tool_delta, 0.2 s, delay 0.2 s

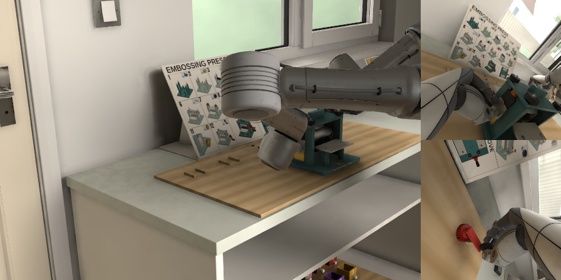R 404 459 1827, 44 79 43, -69 0 72, 12, tips 16 35 134, 26 63 135, 7 64 135, -11 43 71. L 209 448 1391, 68 37 63, 68 0 -73, 5, tips 17 -40 134, 25 -61 135, 7 -61 135, -11 -43 71. Base. Camera 1281, -1 29 96, 100 3 0

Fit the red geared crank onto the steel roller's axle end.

R500500501500500500488t502527490i498486495m499487494r500500496 L502501504499500500503t500500500i501495502m500500500r500500500 B500500500
